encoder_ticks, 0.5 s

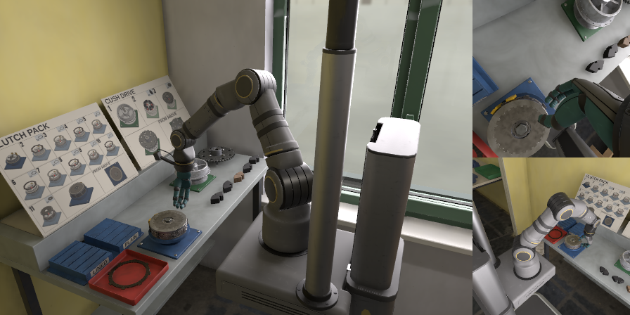R joints 42 32 28 106 -13 48 75, 450 -70 96, -8 67 -74, 10 -73 -68, 25, tips 13 21 104, 20 58 106, 5 58 105. Torso joints 568. Base. Camera -181 780 744, 40 -81 -42, -90 -43 -2
2522,2413,2372,3253,1904,2590,2901,25,13,21,104,20,58,106,5,58,105,568,0,0,2048

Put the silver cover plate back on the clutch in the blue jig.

2441,2240,2383,3424,1785,2484,2929,56,13,5,104,20,73,106,5,74,105,568,0,0,2048
